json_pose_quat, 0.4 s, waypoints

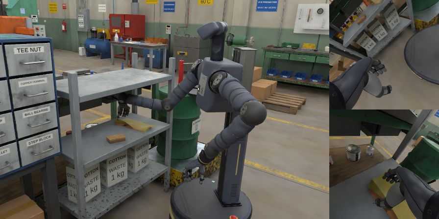R 589 -477 680, 22 -11 -97, -32 -95 3, 62, tips 15 8 124, 21 85 126, 4 86 125, -13 85 122, -27 88 109. L 205 300 612, -6 8 -99, -64 76 10, 44, tips 15 -17 124, 21 -76 125, 4 -76 125, -12 -77 122, -28 -79 109. Camera 561 1457 1375, -15 -94 -31, -99 15 4
{"right": {"position": [0.589, -0.477, 0.680], "rotation": [0.035, 0.980, -0.161, 0.116], "gripper": 0.062, "thumb": [0.015, 0.008, 0.124], "index": [0.021, 0.085, 0.126], "middle": [0.004, 0.086, 0.125], "ring": [-0.013, 0.085, 0.122], "little": [-0.027, 0.088, 0.109]}, "left": {"position": [0.205, 0.300, 0.612], "rotation": [0.017, 0.341, -0.939, -0.048], "gripper": 0.044, "thumb": [0.015, -0.017, 0.124], "index": [0.021, -0.076, 0.125], "middle": [0.004, -0.076, 0.125], "ring": [-0.012, -0.077, 0.122], "little": [-0.028, -0.079, 0.109]}}

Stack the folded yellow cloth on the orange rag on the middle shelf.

{"right": {"position": [0.595, -0.489, 0.649], "rotation": [0.034, 0.979, -0.163, 0.116], "thumb": [0.015, 0.010, 0.124], "index": [0.021, 0.084, 0.126], "middle": [0.004, 0.084, 0.125], "ring": [-0.013, 0.084, 0.122], "little": [-0.027, 0.086, 0.109]}}
